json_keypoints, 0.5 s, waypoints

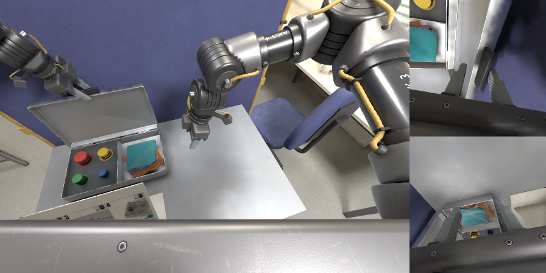R 423 48 222, 3 27 -96, -97 -21 -9, 60. L 576 439 296, 33 -11 -94, 92 28 29, 39. Base. Head 0 56. Camera 122 0 679, 56 0 -83, 0 -100 0
{"right": {"points": [419.3, 15.4, 338.0, 461.8, 55.8, 225.9, 384.0, 39.4, 218.9]}, "left": {"points": [535.9, 452.3, 407.9, 603.0, 447.0, 304.3, 549.1, 430.8, 287.0]}, "base": [0.0, 0.0, 0.000], "head": [-0.002, 0.981]}

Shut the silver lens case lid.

{"right": {"points": [419.5, 15.9, 337.5, 461.6, 56.7, 225.4, 383.8, 40.2, 218.7]}, "left": {"points": [495.8, 440.5, 409.3, 557.3, 433.3, 303.9, 514.5, 420.1, 290.2]}, "base": [0.0, 0.0, 0.001]}
